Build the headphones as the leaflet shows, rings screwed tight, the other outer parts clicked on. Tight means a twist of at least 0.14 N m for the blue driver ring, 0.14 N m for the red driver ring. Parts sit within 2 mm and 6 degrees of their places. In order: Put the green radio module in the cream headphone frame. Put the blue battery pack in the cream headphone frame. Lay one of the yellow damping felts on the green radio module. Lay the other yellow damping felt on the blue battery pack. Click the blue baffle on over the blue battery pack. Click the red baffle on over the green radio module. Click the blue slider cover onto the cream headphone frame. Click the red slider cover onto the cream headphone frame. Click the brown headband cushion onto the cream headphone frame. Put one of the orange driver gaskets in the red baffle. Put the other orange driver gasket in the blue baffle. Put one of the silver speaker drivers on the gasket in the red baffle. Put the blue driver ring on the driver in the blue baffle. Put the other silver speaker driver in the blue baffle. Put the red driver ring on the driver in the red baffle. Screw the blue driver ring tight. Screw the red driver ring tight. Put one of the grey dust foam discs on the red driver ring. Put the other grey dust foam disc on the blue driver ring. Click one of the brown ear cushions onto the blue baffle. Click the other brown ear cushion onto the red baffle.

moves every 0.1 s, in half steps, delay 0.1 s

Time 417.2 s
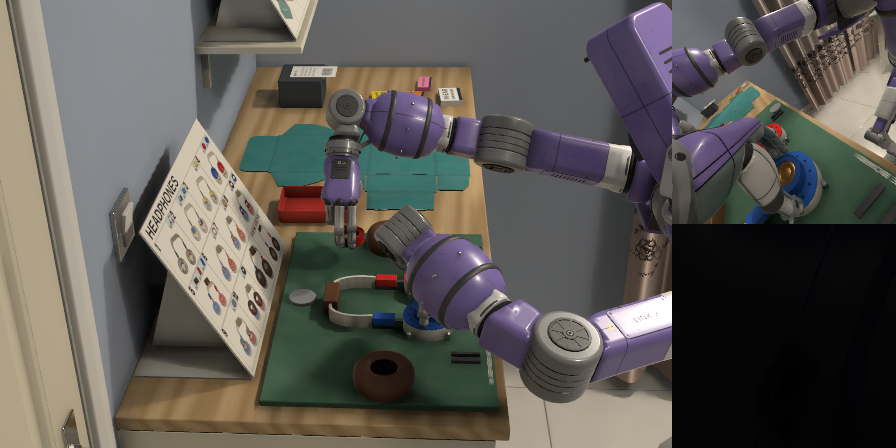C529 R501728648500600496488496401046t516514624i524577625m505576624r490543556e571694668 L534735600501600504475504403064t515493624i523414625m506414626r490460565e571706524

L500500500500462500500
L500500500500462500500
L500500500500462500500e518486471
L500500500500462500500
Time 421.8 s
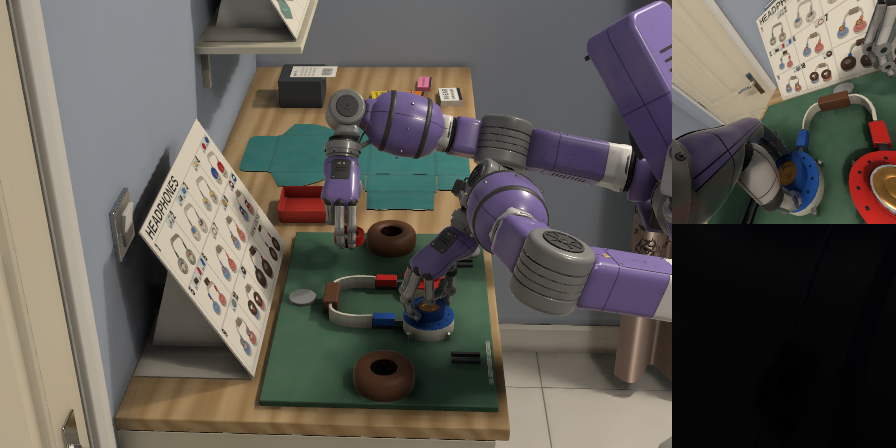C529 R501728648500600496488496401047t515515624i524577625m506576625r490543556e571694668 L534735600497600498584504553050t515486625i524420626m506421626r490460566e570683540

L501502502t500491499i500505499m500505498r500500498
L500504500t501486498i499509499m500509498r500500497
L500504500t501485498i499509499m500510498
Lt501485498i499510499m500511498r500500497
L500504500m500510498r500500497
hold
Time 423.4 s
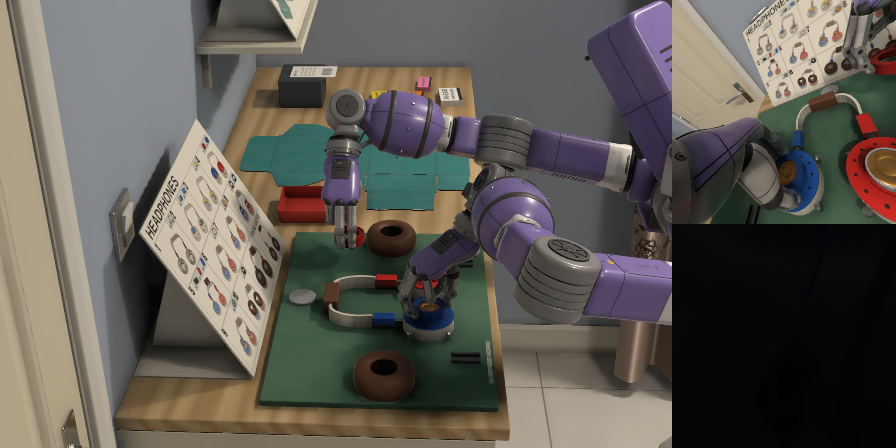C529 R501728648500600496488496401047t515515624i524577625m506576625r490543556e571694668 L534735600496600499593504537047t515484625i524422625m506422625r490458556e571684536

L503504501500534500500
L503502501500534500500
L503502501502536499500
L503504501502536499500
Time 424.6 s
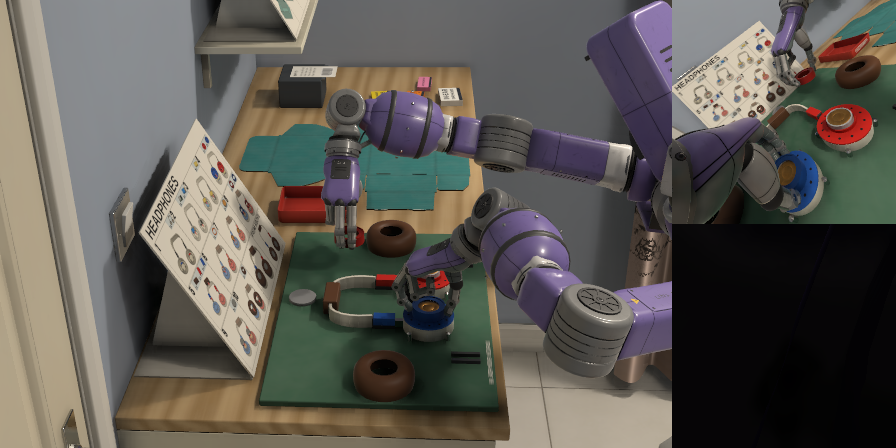C529 R501728648500600496488496401047t515515624i524577625m506576625r490543556e571694668 L534735600496600501593504464047t515484625i524422625m506422626r490457556e578691517

L504504501500536500500
L503504501499536498500
L503502501499536498500
L504502501500536500500
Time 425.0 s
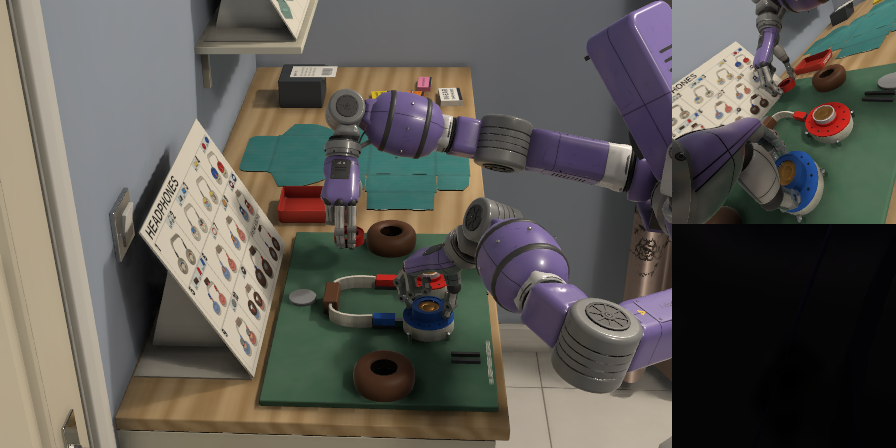C529 R501728648500600496488496401047t515515624i524577625m506576625r490543556e571694668 L534735600497600502581504442047t515484625i523422625m506422626r490457556e580694514

L504504501502534499500
L504504501501534497500
L504504501499534498500
L504504501499536498500
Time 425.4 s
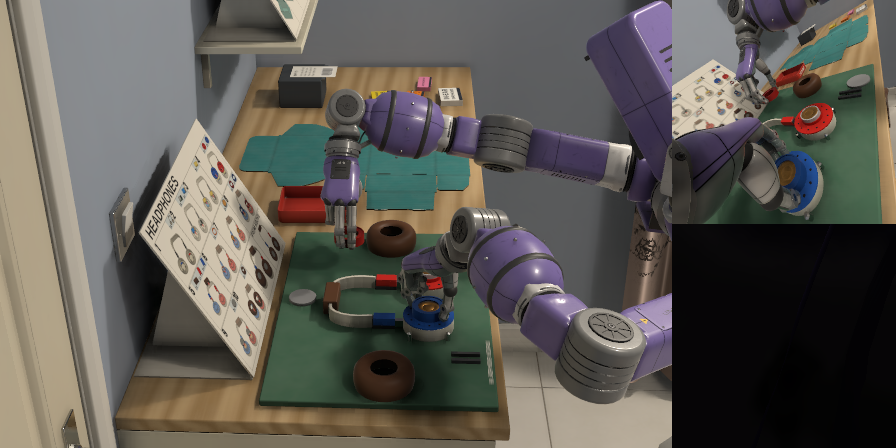C529 R501728648500600496488496401047t515515624i524577625m506576625r490543556e571694668 L534735600497600503564504424047t515484625i523422625m506422626r490457556e581697512

L504502501500536500500
L504504501500536500500
L504504501499536498500
L504504501499534498500
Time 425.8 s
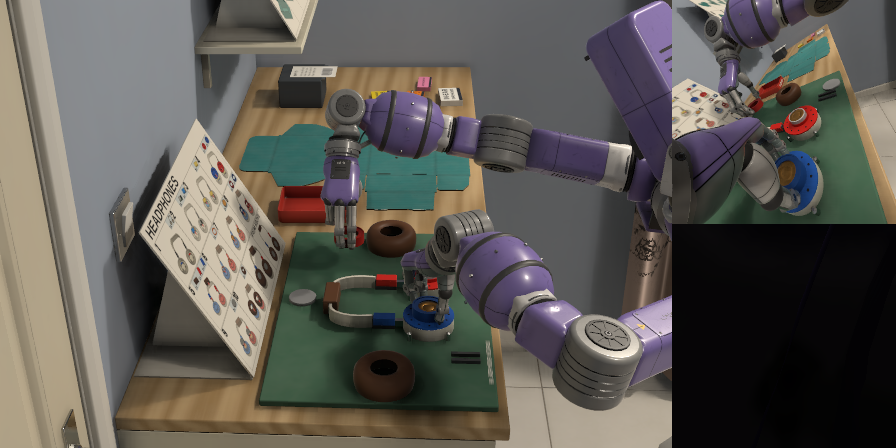C529 R501728648500600496488496401047t515515624i524577625m506576625r490543556e571694668 L534735600497600503543504410047t515484625i523422625m506422626r490457556e580700512

L504502501499534498500
L504504501499536498500
L504504501499536498500
L504502501499536498500
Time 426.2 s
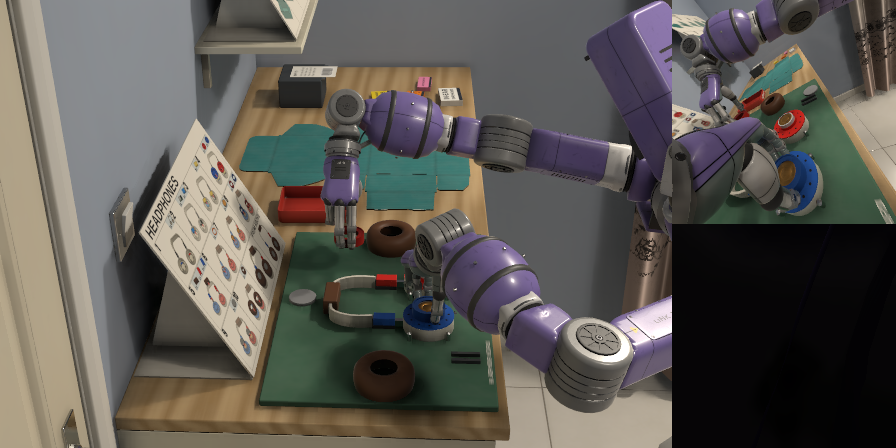C529 R501728648500600496488496401047t515515624i524577625m506576625r490543556e571694668 L534735600499600504520504402047t515485625i523422625m506422626r490457556e578702515

L504504501499536498500
L506504500499536498500
L506504500500532500500
L502500499500500500500
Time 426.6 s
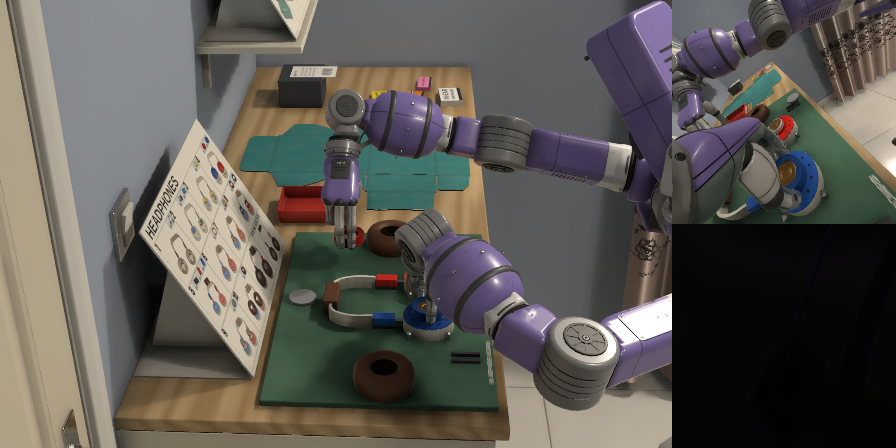C529 R501728648500600496488496401047t515515624i524577625m506576625r490543556e571694668 L534735600500600504496504400047t516485625i523423625m506423625r490457556e575705519

hold
Lt500483497i500508499m500508498
hold
hold
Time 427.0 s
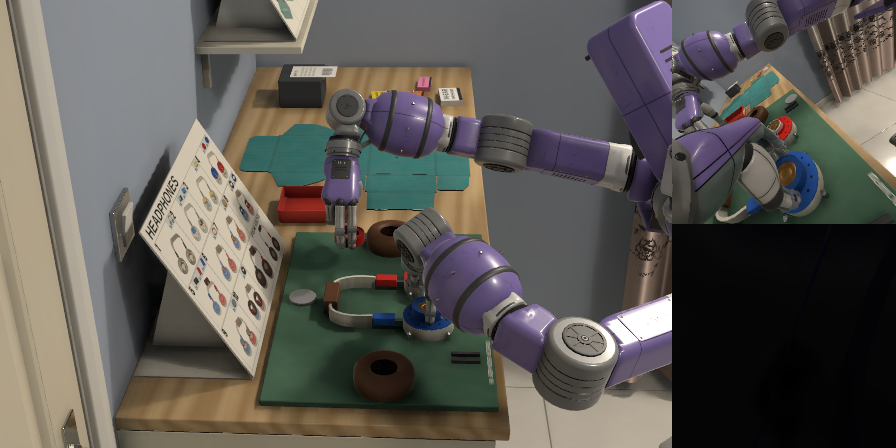C529 R501728648500600496488496401047t515515624i524577625m506576625r490543556e572694668 L534735600500600504496504400047t515485625i524423625m506423626r490457556e575705519

hold
L502500499500504500500
L502498499500510500500
L502500499500512500500
L502500499500512500500
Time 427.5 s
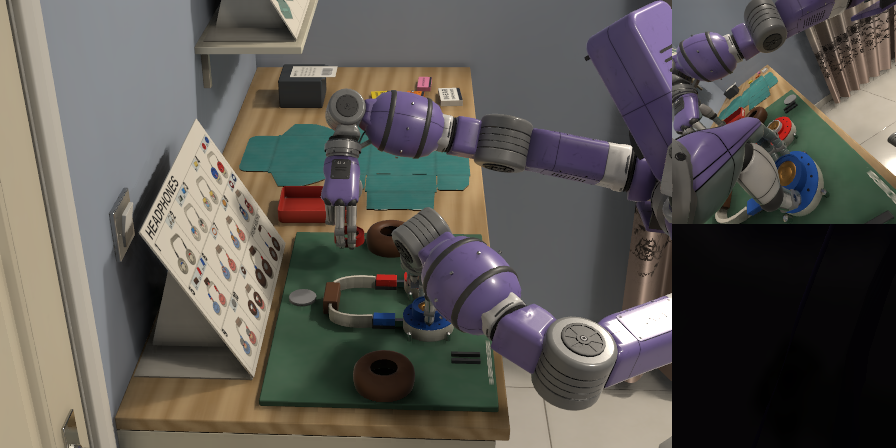C529 R501728648500600496488496401047t515515624i524577625m506576625r490543556e571694668 L534735600500600504493504400047t516485624i524423625m505423626r490457556e574705519

L502500499500512500500
L502500499499512498500
L502500499499510498500
L502500499500506500500
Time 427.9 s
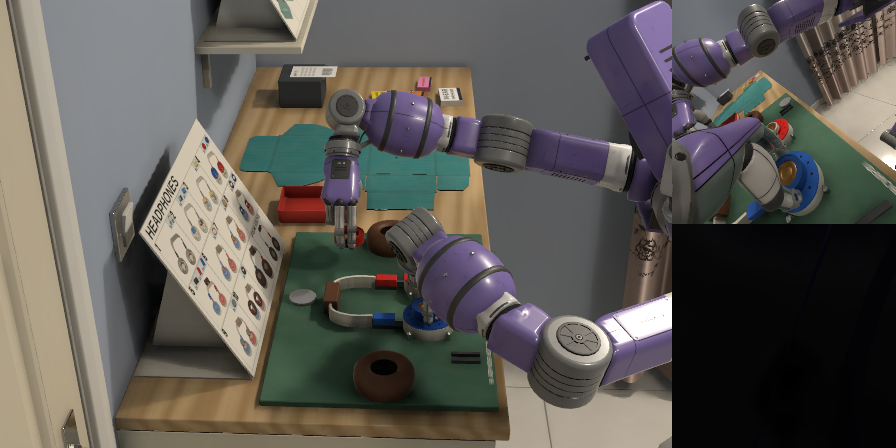C529 R501728648500600496488496401047t515515624i524577625m506576625r490543556e571694668 L534735600500600504485504401047t517485624i523422625m505423625r490457556e573706521

L504500499500506500500
hold
L504500499500506500500t497484498
hold
